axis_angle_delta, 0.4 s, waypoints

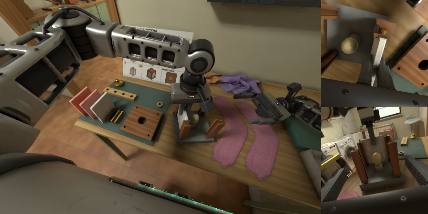R 437 -236 142, -28 96 -1, 96 28 0, 110. L 365 -9 139, 0 0 -100, -29 96 0, 10. Base. Head 14 52. Camera 113 18 470, 60 15 -79, 24 -97 0

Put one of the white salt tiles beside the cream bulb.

right position: 0.0 0.0 0.1; rotation: -0.98 0.20 0.04 0.4
left position: 0.0 0.0 -0.6; rotation: -0.11 -0.29 -0.95 0.9; gripper: 0.0
base: 0.0 0.0 0.0
